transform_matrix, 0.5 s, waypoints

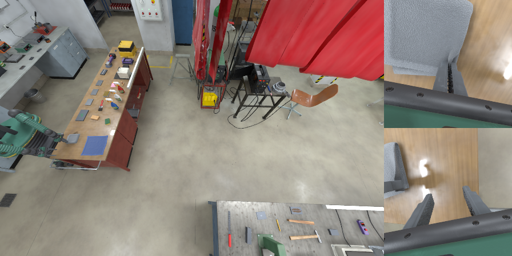R 458 -178 139, 17 27 -95, 14 -96 -25, 60. L 483 -12 90, 1 -5 -100, 9 -99 5, 5. Base. Camera 2165 -641 1745, 0 48 -88, 100 3 2
right matrix: 0.976 0.139 0.169 0.458 0.090 -0.959 0.269 -0.178 0.200 -0.247 -0.948 0.139; gripper: 0.060
left matrix: 0.996 0.089 0.011 0.483 0.090 -0.995 -0.052 -0.012 0.006 0.053 -0.999 0.090; gripper: 0.005
base: 0.000 0.000 0.000

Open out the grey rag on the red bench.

right matrix: 0.976 0.132 0.173 0.460 0.086 -0.965 0.249 -0.160 0.200 -0.229 -0.953 0.139
left matrix: 0.944 -0.330 -0.002 0.523 -0.330 -0.944 -0.002 0.009 -0.001 0.003 -1.000 0.150; gripper: 0.001
